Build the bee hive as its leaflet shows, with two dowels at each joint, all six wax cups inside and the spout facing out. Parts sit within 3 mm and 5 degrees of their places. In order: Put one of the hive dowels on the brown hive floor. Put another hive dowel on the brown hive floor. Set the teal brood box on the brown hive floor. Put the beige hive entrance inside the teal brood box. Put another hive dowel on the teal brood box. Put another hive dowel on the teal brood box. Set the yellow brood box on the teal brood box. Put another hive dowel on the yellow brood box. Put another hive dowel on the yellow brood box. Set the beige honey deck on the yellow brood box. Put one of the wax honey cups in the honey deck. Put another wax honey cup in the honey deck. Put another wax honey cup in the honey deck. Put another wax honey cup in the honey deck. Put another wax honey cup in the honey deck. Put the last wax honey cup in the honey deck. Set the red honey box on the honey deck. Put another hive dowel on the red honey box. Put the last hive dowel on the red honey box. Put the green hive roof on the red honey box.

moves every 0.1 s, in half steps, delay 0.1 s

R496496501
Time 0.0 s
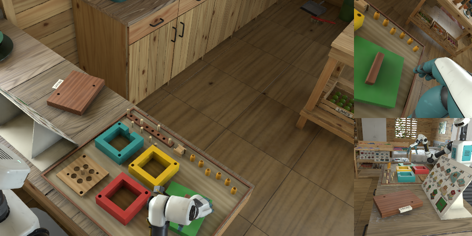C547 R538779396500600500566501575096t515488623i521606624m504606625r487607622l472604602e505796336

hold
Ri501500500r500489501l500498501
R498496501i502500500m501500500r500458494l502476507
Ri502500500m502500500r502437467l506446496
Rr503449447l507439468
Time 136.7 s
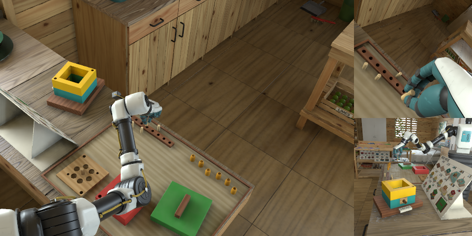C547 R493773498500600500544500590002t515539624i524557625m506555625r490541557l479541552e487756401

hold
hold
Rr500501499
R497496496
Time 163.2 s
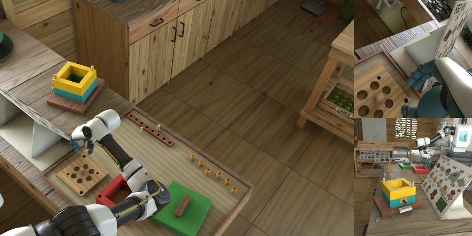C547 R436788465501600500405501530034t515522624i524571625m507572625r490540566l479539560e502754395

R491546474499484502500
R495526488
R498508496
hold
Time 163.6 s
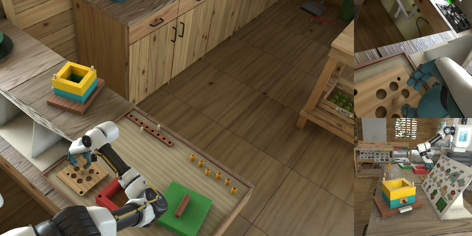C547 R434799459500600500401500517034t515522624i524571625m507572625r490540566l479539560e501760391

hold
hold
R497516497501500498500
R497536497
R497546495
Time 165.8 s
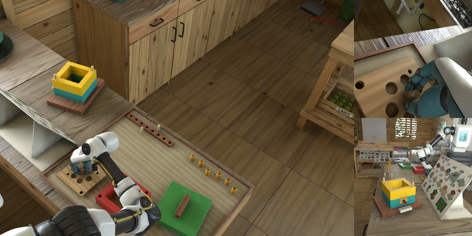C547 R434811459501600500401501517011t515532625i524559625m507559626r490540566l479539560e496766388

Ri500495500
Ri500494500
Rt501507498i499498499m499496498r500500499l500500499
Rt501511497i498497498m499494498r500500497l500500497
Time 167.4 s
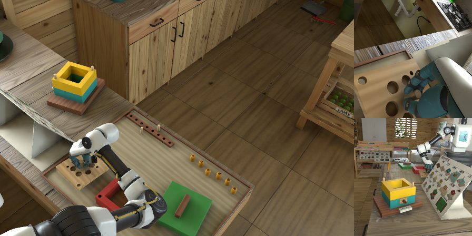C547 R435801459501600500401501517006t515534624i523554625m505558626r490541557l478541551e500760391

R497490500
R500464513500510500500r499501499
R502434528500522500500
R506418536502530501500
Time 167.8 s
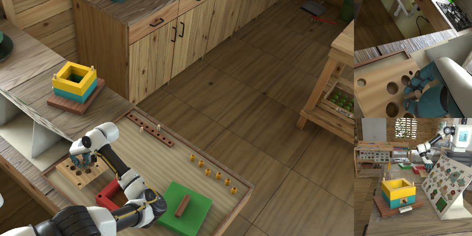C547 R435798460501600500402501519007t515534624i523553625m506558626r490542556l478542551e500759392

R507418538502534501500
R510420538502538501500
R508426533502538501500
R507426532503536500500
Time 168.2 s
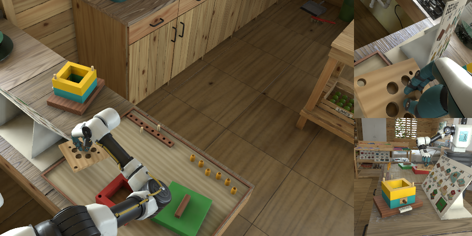C547 R436782468500600500409500542007t515534624i523553625m506558626r490542556l478542551e503752396

R507430529503536500500
R510436535503538500500
R517446541502538501500
R524460549500536500500
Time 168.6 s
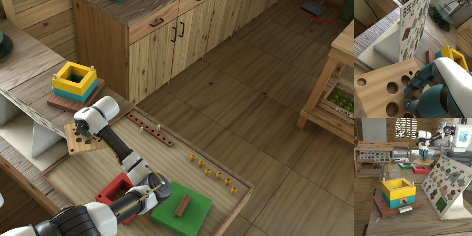C547 R438768475500600502424498565007t515534624i523553625m506558626r490542556l478542551e502749400

R531470556501536498500
R534482558503538500500
R539490559503538500500
R543496563503536500500t499513496i499495498r500501500
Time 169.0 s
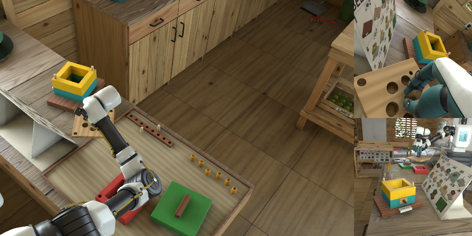C547 R445762487500600503444498583007t515534624i523553625m506558626r490542556l478542551e494750404

R546496566503536500500
R545498565503532497500
R539500559503526497500
R523500535
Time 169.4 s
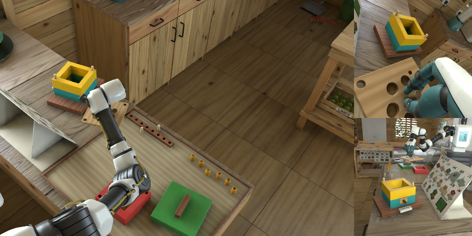C547 R454762501500600503467497594007t514534624i523553625m506558626r490543556l478542551e485750409

R508498509501504498500
hold
hold
R498496496503500500500
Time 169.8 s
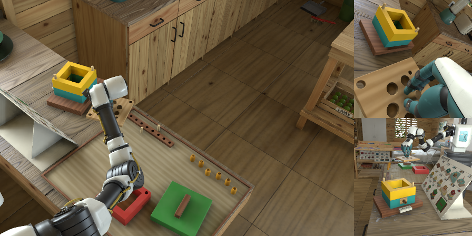C547 R457763506501600503473497596006t514534624i523553625m506558626r490543556l478542551e481750411

hold
hold
B501500500
B505500500
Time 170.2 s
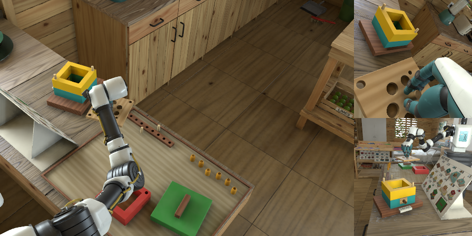C547 R457763506501600505473496596006t514534624i523553625m506558626r490543556l478542551e481750411

B511500500
B516500499
R495498503 B522500499
B527500500
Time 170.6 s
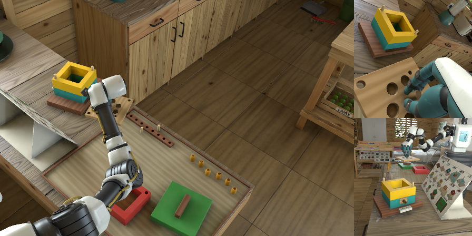C547 R455762509501600505473496596006t514534624i523553625m506558626r490543556l478542551e479750414

B531500500
B535500499
B539500499
B542500500
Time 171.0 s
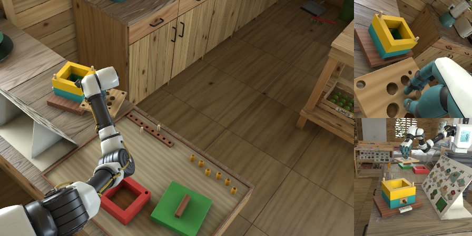C547 R448763520501600505474496596006t514534624i523553625m506558626r490543556l478542551e471750425

B545500500
B547500499
Ri499496498m500491495 B548500499
B549499499
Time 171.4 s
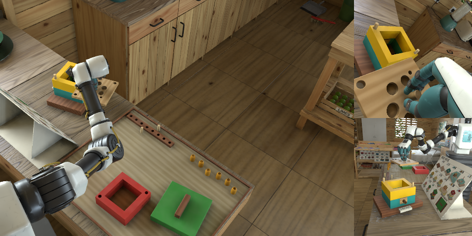C547 R437763536501600505474496596006t514534624i523553625m506558626r490543556l478542551e460750441

B549499499
B547500499
B546500499
R501492493500500500500 B544500500
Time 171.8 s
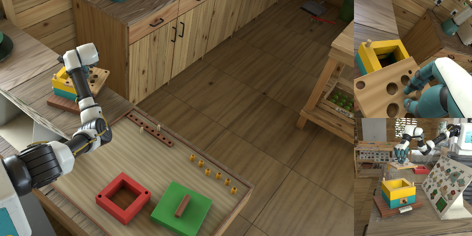C547 R425763554501600504474496596007t514534624i523553624m506558625r490543556l478542551e448750458

B541500500
B539500499
B535500499
B530500500
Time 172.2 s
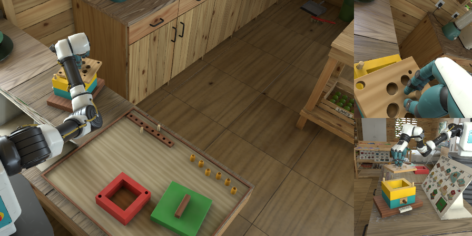C547 R415763568501600504474496597007t514534624i523553624m506558625r490543556l478542551e438750473

R501494493 B525500500
B520500499
B514500499
B509500500
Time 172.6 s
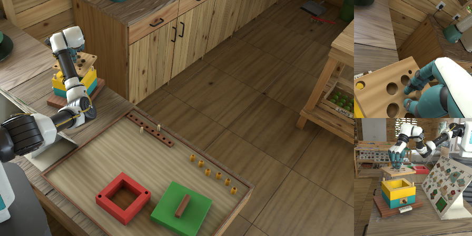C547 R408763578501600504474496597007t514534624i523553624m506558625r490543556l478542551e432750482

Rt501513496i499497499
hold
hold
hold
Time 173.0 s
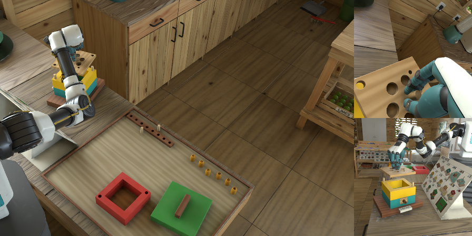C547 R407763580501600504474496597007t514534624i523553625m506558625r490543556l478542551e431750484

hold
hold
hold
hold
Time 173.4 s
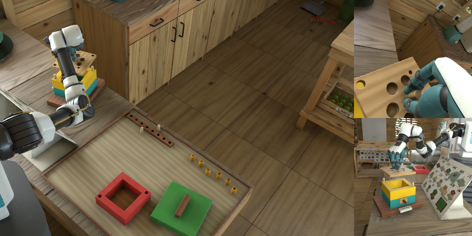C547 R407763579501600504474496597007t514534624i523553625m506558625r490543556l478542551e430750484

hold
R495512496498504499500
R490530497498508499500
R487538497498508499500
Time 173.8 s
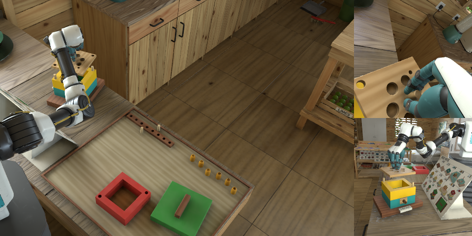C547 R407765579501600503476497597007t514534624i523553625m506558625r490543556l478542551e428752484

R491534498498506499500
R497526497
R501516496
hold
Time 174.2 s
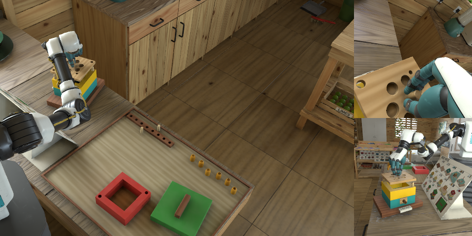C547 R405772580502600502480498598007t514534624i523553625m506558625r490543556l478542551e426754483

R501498496
hold
hold
hold
R497496497
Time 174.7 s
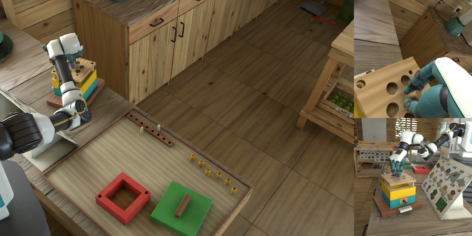C547 R406773579502600502480498598007t514534624i523553625m506558625r490543556l478542551e427754482

R494498498
R494504498
R497510497
R498512496
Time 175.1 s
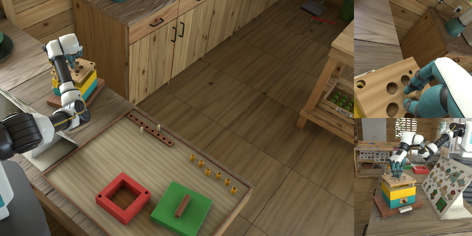C547 R405775580502600502479498598007t514534624i523553625m506558625r490543556l478542551e426755482

R498510496
hold
hold
hold
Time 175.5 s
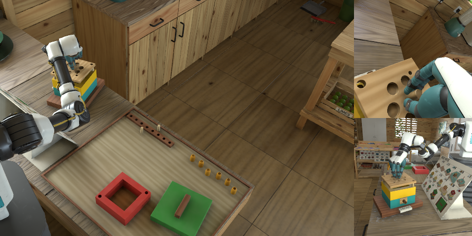C547 R405775580502600503479497598006t514534624i523553625m506558625r490543556l478542551e426755482

R500504497
R498498496
R498492496
R498488496
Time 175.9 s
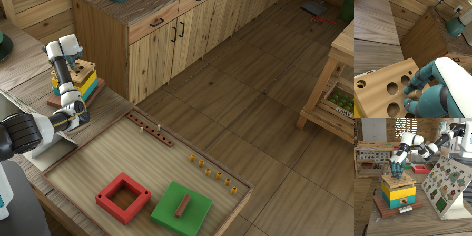C547 R405775580502600502479498598006t515534624i523553625m506558625r490543556l478542551e426755482

R498488496
hold
hold
hold
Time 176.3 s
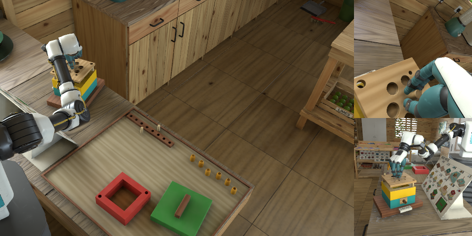C547 R404774580502600502479498598007t515534624i523553625m506558625r490543556l478542551e426755482

hold
R503496497503500503500
R504496495506498502500
R504496495
hold
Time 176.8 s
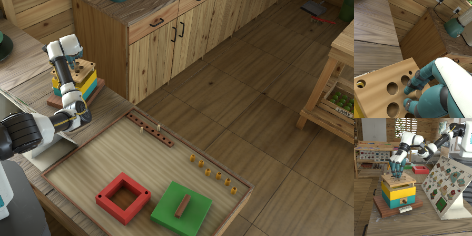C547 R405774580501600505479496598007t515534624i523553625m506558625r490543556l478542551e428755481

hold
hold
R498496496
R499496494502502501500
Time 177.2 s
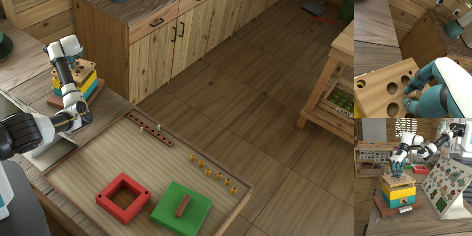C547 R405774580501600505479496598007t515534624i523553625m506558625r490543556l478542551e428755481

R499500494t500513496i500498499
R501502496
R500506497
R500506497
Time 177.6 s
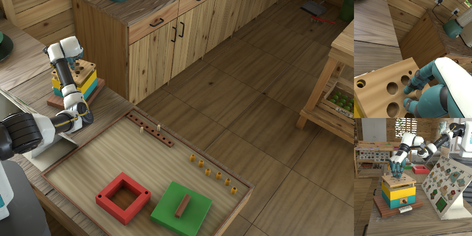C547 R405776579500600505480495598007t515534624i524553625m506558625r490543556l478542551e429756480

R500504497
hold
hold
hold
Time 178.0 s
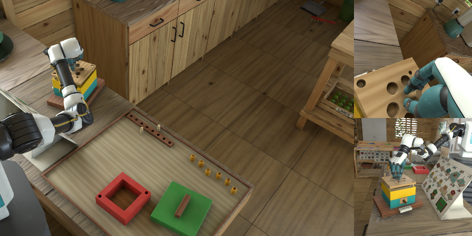C547 R405777580500600505480495598007t515534624i524553625m506558625r490543556l478542551e429756480

hold
R500494497
R500498497
R498504496501498498500
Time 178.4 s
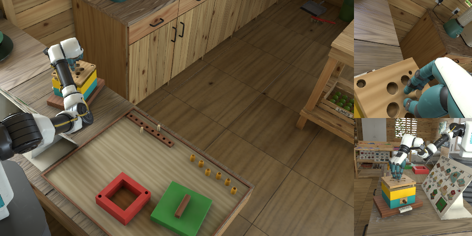C547 R405777580500600505480495598007t515534624i524553625m506558625r490543556l478542551e429756480

R498510496
R498510496501500498500
R498510496
R498508496
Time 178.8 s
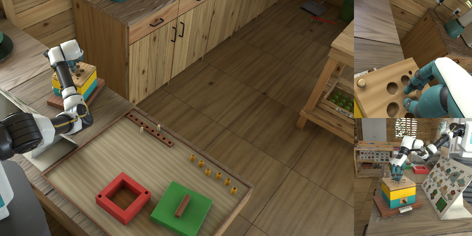C547 R405780579502600506479495598007t515534624i524553625m506558625r490543556l478542551e429757479

hold
R500498497
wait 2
Rt499506498i500499500m500495498
Rt500499500i500499500m500499500
Rt500498500i500502500m500502500
R498498496t500496500i500505500m500504500
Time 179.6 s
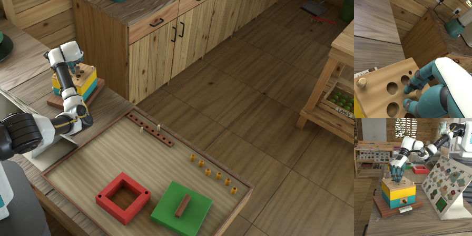C547 R405781580501600506479494598008t515533624i524554625m507559625r490543556l478542551e429758479

Rt500490500i502516501m500510500r500499502l500499501
Ri500514500m500510500r500500504l500500503
Rm500506500r500499504l500499503
Ri499503500l501498506
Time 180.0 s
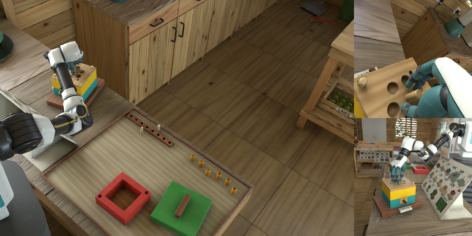C547 R405781579502600506479495598029t515524624i524568625m507569625r490543559l478541553e429758479

Rt500501500r500497504
Rr500498504l500500503
R500490497r500499504l500500502
R500484497
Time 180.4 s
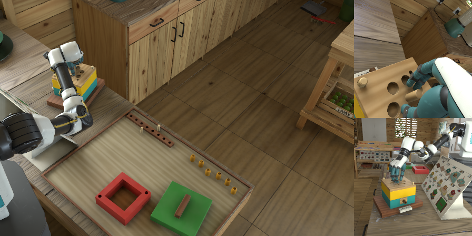C547 R405781579502600506479495598031t515524624i524569625m507569625r490540564l478540558e429758479

R498470499r500500502
R498456499
R500438500
R501420498
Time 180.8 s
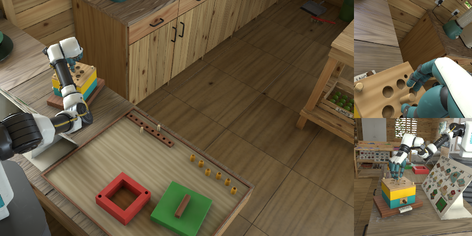C547 R405775580501600506479494598030t515524624i524569625m507569625r490540566l478539559e428756480

R501424496
R501458496
hold
hold
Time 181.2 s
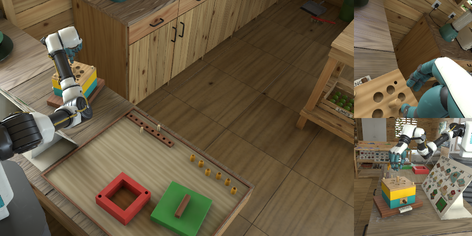C547 R405764580502600506479494598030t515524624i524569625m507569625r490540566l478539559e428752483

hold
R498496496 B499500499
B492499493
B480497481
R506492489500500500500 B466495468
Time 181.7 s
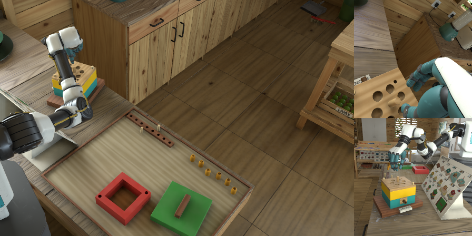C547 R407764579502600506480495598030t515524624i524569625m507569625r490540566l478539559e430752482

B456493458
R510490487 B449492452
B447492450
B450493453
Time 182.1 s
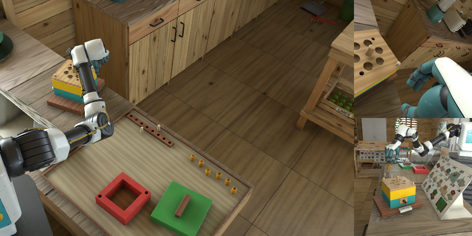C547 R443764559503600505491495599030t515524624i524569625m507569625r490540566l478539559e454751460

B460495461
B471496471
B485498484
B494498493
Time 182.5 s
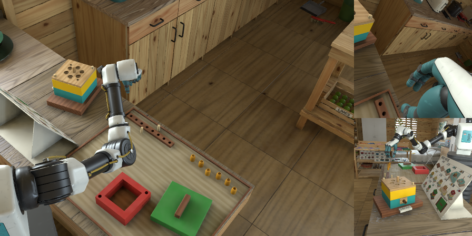C547 R475763534503600506503494600030t515524624i524569625m507569625r490540566l478539559e472752437

B494494492
B488489485
B481485476
B475480470
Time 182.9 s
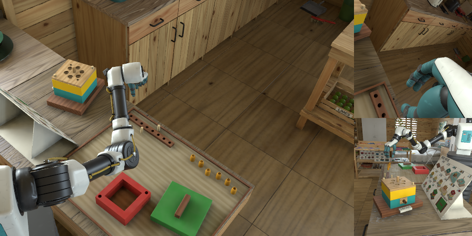C547 R482764532504600504507496600030t515524624i524569625m507569625r490540566l478539559e479752432

B471477465
B470476463
B470476461
B471477463
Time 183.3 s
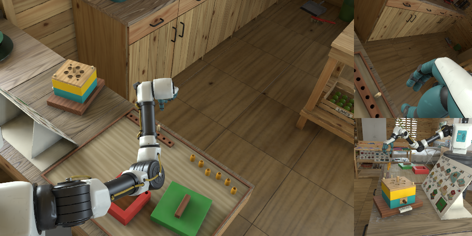C547 R515764511504600505517495598030t515524624i524569625m507569625r490540566l478539559e499751414

B474479467
B478482472
B484487479
B490492487
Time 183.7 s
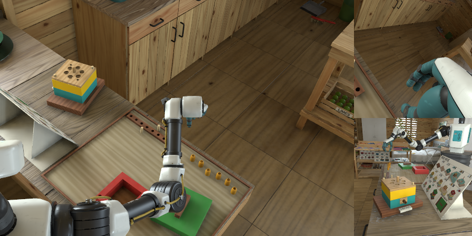C547 R542764491504600504527495596030t515524624i524569625m507569625r490540566l478539559e516752396

hold
hold
hold
hold
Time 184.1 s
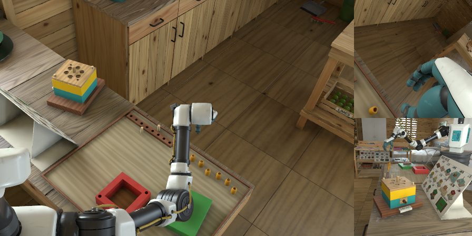C547 R547764486504600504529495596030t515524624i524569625m507569625r490540566l478539559e520752391

hold
hold
hold
hold
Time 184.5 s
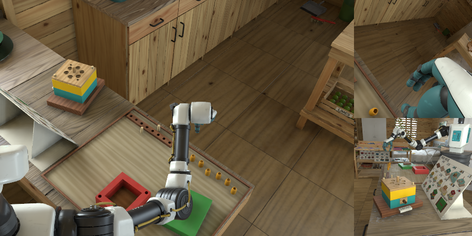C547 R547764486504600504529495596030t515524624i524569625m507569625r490540566l478539559e520752391

hold
R498532500500504500500t500496500i500504500m500504500
R500570500498510502500
R498598498495514503500
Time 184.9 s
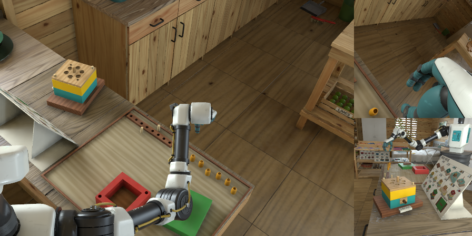C547 R547766486504600504530495595031t515524624i524570625m507570625r490540566l478539559e519752391

R499600496497516506500
R494602497497516506500
R494594497497514504500
R496578497498510502500
